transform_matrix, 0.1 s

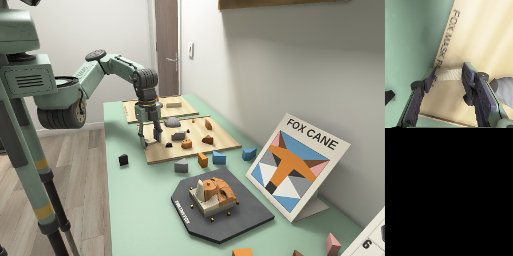R 495 -66 879, 0 0 -100, 99 11 0, 53. Base. Camera 216 -781 1311, 50 74 -45, 83 -55 2
matrix: -0.106 0.994 0.004 0.495 0.994 0.106 0.002 -0.066 0.002 0.004 -1.000 0.879; gripper: 0.053
base: 0.000 0.000 0.000

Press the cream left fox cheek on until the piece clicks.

matrix: -0.106 0.994 0.004 0.495 0.994 0.106 0.002 -0.066 0.002 0.004 -1.000 0.880; gripper: 0.062
